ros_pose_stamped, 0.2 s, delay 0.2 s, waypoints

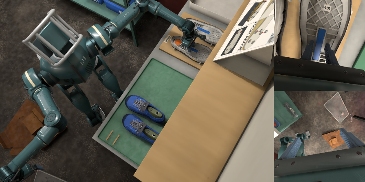R 429 -497 236, 0 0 -100, 0 -100 0, 110. L 313 666 56, 17 6 -98, 34 -94 0, 32. Base. Camera 864 58 1515, -34 10 -93, 58 80 -12
right_pose: {position: {x: 0.4293, y: -0.4972, z: 0.2359}, orientation: {x: -1.000, y: -0.001, z: 0.000, w: 0.000}}
right_gripper: {position: 0.1100}
left_pose: {position: {x: 0.3128, y: 0.6656, z: 0.0557}, orientation: {x: -0.981, y: -0.173, z: -0.091, w: 0.014}}
left_gripper: {position: 0.0316}
base: {forward: 0.0000, left: 0.0000, turn_left: 0.000}

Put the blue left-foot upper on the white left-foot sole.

right_pose: {position: {x: 0.4293, y: -0.4969, z: 0.2362}, orientation: {x: -1.000, y: 0.000, z: 0.000, w: 0.000}}
left_pose: {position: {x: 0.3156, y: 0.6600, z: 0.0958}, orientation: {x: -0.981, y: -0.168, z: -0.090, w: 0.014}}
left_gripper: {position: 0.0311}
base: {forward: 0.0007, left: 0.0001, turn_left: 0.000}
